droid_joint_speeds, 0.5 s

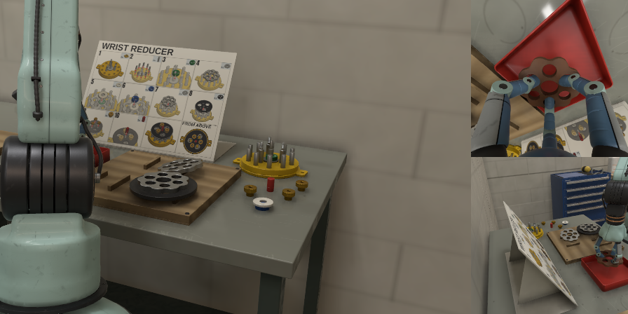R joints -18 10 105 -5 54 15, 414 127 65, 0 -1 -100, 100 8 0, 34, tips 0 -25 146, 21 13 146, -22 13 146. Torso joints 154. Base. Camera -703 -244 409, 95 -3 -31, -1 -100 6

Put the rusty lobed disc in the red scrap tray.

[-0.05, 0.02, -0.02, -0.01, 0.00, 0.06, 0.86, 0.000, 0.000, 0.000, 0.000, 0.000, 0.000, 0.000, 0.000, 0.000, 0.000, 0.000, 0.000, 0.000]
